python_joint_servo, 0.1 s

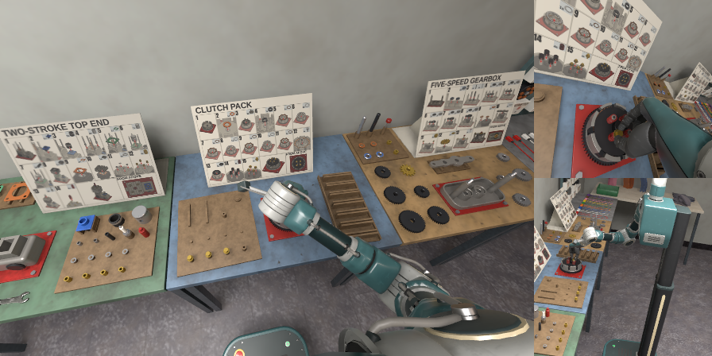R joints 15 28 -40 116 -5 -100 75, 467 -142 905, 0 -1 -100, 81 -58 1, 2, tips 15 35 124, 16 59 126, 7 45 63, -10 43 56, -22 42 51. Torso joints 813. Base. Head -11 53. Camera 126 -17 1526, 59 -11 -80, -19 -98 0
arm.servo_j([0.267, 0.495, -0.696, 2.026, -0.088, -1.743, 1.305])
arm.gripper.move(0.002)
arm.move_thumb(0.015, 0.035, 0.124)
arm.move_index(0.016, 0.059, 0.126)
arm.move_middle(0.007, 0.045, 0.063)
arm.move_ring(-0.010, 0.043, 0.056)
arm.move_little(-0.022, 0.042, 0.051)
torso.move(0.813)
base.move(0.000, 0.000, 0.000)
head.move(-0.192, 0.924)

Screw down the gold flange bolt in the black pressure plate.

arm.servo_j([0.266, 0.695, -0.717, 2.086, 0.145, -1.414, 1.029])
arm.gripper.move(0.003)
arm.move_thumb(0.015, 0.034, 0.124)
arm.move_ring(-0.010, 0.042, 0.056)
